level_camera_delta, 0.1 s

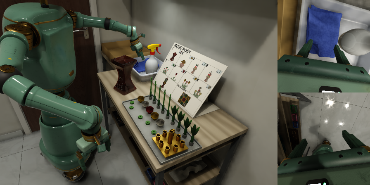R -164 599 457, 1 100 0, -67 0 -74, 110. L 22 490 1295, 35 93 15, 42 -1 -91, 66. Base. Camera 1393, 1 53 84, 100 -1 0

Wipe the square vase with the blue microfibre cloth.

R500500500 L503507501500500500500 B500500500
